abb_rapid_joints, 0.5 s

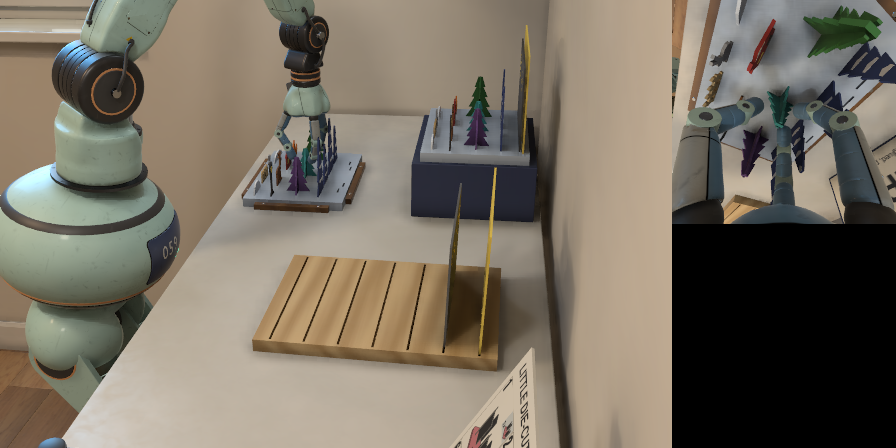R joints -49 28 118 -11 30 57, 261 327 67, -1 0 -100, 100 3 -1, 33, tips 0 -33 146, 17 10 147, -17 10 147. Torso joints 282. Base. Camera 629 -1349 712, -17 89 -43, 98 17 -3
MoveAbsJ [-49.2,27.8,118.5,-11.1,29.5,56.9], vmax, fine, tool0;
g_MoveTo 32.5;
Set_thumb [0.0,-33.4,146.3];
Set_index [17.1,10.0,146.7];
Set_middle [-17.0,9.8,146.7];
Set_torso [282.2];
Set_base [0.0,0.0,0.0];

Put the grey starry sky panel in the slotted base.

MoveAbsJ [-46.6,16.2,118.3,-7.9,41.0,50.6], vmax, fine, tool0;
g_MoveTo 32.2;
Set_thumb [0.0,-33.2,146.3];
Set_index [17.0,10.0,146.8];
Set_middle [-17.6,10.4,146.6];
Set_base [0.0,-0.1,0.0];
